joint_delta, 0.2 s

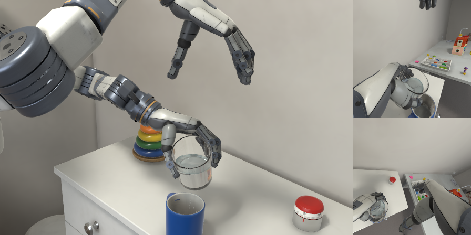R joints 108 25 -68 80 -110 99 -130, 525 -80 1180, 0 0 -100, 100 0 0, 96, tips 15 -12 123, 21 106 124, 4 106 125, -13 107 122, -28 104 102. L joints 53 33 -63 113 17 -60 91, 516 -24 968, 29 -57 -77, -95 -11 -28, 62, tips 15 -7 124, 21 -84 125, 4 -86 125, -12 -87 122, -28 -82 109. Torso joints 555. Camera 459 -736 1383, 2 92 -40, 100 -1 3

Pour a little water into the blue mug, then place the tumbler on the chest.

R500500500501500500501500 L466524537491544571528485t501467495i500519498m500512498r500505500l500500500
